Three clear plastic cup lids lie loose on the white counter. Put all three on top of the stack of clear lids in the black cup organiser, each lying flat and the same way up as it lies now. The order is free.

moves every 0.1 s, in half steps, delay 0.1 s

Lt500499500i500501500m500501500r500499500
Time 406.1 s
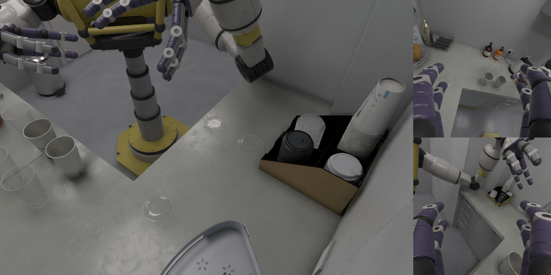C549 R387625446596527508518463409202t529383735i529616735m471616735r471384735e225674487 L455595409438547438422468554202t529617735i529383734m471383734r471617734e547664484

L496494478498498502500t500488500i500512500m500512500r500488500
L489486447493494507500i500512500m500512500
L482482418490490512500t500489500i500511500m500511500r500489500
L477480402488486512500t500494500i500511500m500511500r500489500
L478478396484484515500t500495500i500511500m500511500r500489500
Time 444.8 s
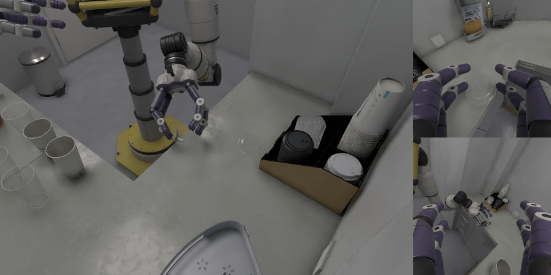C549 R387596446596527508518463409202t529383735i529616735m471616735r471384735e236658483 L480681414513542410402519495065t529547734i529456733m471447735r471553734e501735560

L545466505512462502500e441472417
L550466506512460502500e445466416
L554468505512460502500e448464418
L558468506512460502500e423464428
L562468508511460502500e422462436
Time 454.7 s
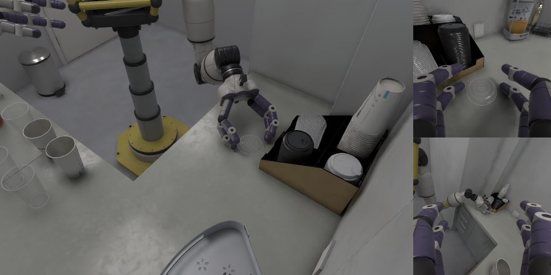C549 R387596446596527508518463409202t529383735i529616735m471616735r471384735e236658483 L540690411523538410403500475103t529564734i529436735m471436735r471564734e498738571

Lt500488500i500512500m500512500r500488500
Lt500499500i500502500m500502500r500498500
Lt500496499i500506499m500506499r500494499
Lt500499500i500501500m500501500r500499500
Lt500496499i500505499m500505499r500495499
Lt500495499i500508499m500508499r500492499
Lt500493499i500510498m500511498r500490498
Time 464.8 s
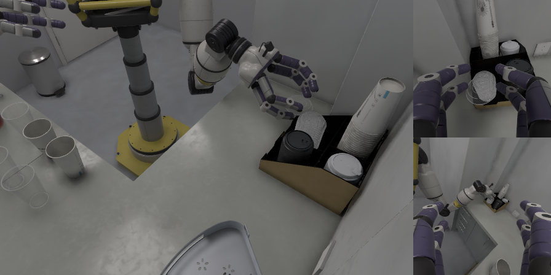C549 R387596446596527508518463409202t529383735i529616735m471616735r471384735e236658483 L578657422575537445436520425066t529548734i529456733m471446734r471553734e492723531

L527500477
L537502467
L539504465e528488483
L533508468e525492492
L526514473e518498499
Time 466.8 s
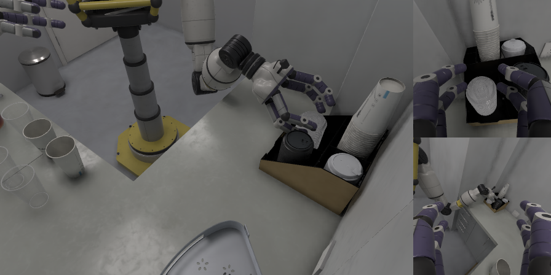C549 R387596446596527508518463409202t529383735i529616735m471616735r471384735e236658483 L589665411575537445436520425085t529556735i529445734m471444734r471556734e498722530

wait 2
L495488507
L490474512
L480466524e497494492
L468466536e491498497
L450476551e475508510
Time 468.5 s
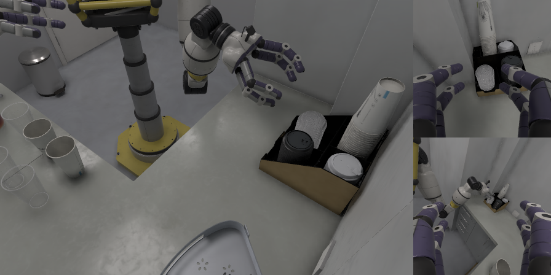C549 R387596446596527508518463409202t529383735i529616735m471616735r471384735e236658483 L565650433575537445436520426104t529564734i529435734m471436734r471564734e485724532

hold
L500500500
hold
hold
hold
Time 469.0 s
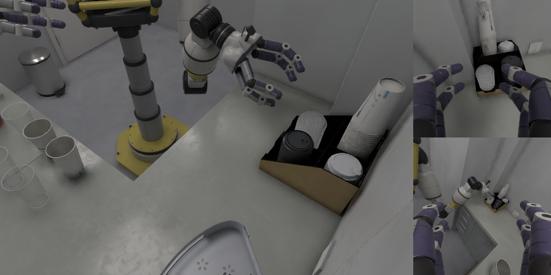C549 R387596446596527508518463409202t529383735i529616735m471616735r471384735e236658483 L565650433575537445436520425104t529564734i529435734m471436734r471564734e485723531

hold
hold
hold
hold
hold
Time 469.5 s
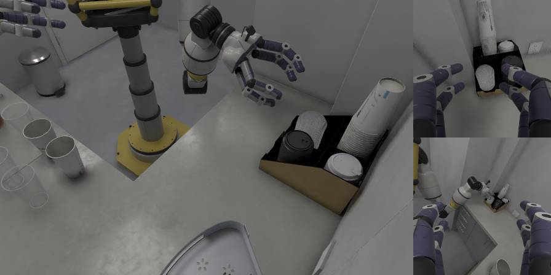C549 R387596446596527508518463409202t529383735i529616735m471616735r471384735e236658483 L565650433575537445436520425104t529564734i529435734m471436734r471564734e485723531

done
